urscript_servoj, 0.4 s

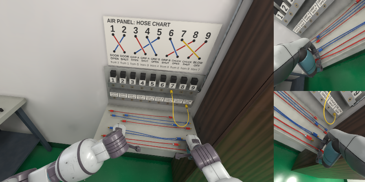R joints 52 46 -52 103 28 -62 32, 737 -228 0, 12 -15 -98, 96 27 7, 0, tips 24 43 133, 27 73 135, 9 55 91. L joints 31 21 -36 121 -14 -111 55, 578 153 20, -2 18 -98, -87 -49 -7, 0, tips 24 -44 133, 27 -71 136, 9 -56 79. Torso joints 537. Base. Camera 276 -102 708, 70 35 -63, 48 -88 4
servoj([0.9099, 0.7945, -0.9021, 1.7925, 0.4803, -1.0870, 0.5499]) # right
rq_move(255) # right
set_thumb([0.024, 0.043, 0.133]) # right
set_index([0.027, 0.073, 0.135]) # right
set_middle([0.009, 0.055, 0.091]) # right
servoj([0.5495, 0.3736, -0.6352, 2.1071, -0.2488, -1.9343, 0.9622]) # left
rq_move(255) # left
set_thumb([0.024, -0.044, 0.133]) # left
set_index([0.027, -0.071, 0.136]) # left
set_middle([0.009, -0.056, 0.079]) # left
set_torso([0.537])
set_base([0.000, 0.000, 0.0000])

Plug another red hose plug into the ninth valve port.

servoj([0.9248, 0.8012, -0.8925, 1.8138, 0.4989, -1.1159, 0.5439]) # right
rq_move(254) # right
set_thumb([0.025, 0.047, 0.132]) # right
set_index([0.027, 0.070, 0.133]) # right
set_middle([0.009, 0.054, 0.085]) # right
rq_move(254) # left
set_thumb([0.025, -0.048, 0.132]) # left
set_index([0.027, -0.068, 0.133]) # left
